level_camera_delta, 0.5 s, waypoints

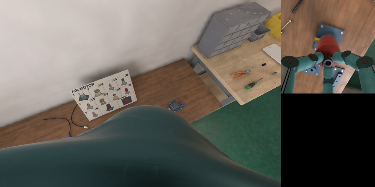R -337 827 31, 0 100 0, 22 0 -98, 20, tips 0 -19 152, 16 9 152, -15 8 152. Base. Camera 957, 0 90 44, 100 0 0

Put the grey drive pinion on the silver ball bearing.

R499504500500500500485t500510496i489490493m512492493 B500500500
